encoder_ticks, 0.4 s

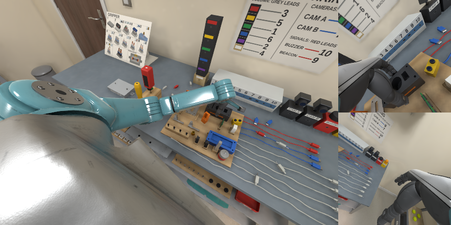R joints 109 93 -66 115 -88 91 -158, 369 -448 405, 0 0 -100, 100 0 0, 96, tips 15 -12 123, 21 106 124, 4 106 125. L joints 43 17 -41 83 8 -80 50, 585 170 55, 0 0 -100, -97 -25 0, 73, tips 15 -3 125, 21 -91 126, 4 -91 125. Torso joints 381. Base. Head 45 52. Camera 98 53 570, 43 43 -79, 71 -71 0
3292,3107,1292,3359,1043,3083,255,96,15,-12,123,21,106,124,4,106,125,2541,2242,1585,2995,2144,1139,2622,73,15,-3,125,21,-91,126,4,-91,125,381,0,0,2048,2560,2642

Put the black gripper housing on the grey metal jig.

3292,3107,1292,3359,1043,3083,255,96,15,-12,123,21,106,124,4,106,125,2541,2242,1585,2994,2144,1139,2622,64,15,-6,125,21,-85,126,4,-83,125,381,0,0,2048,2560,2642
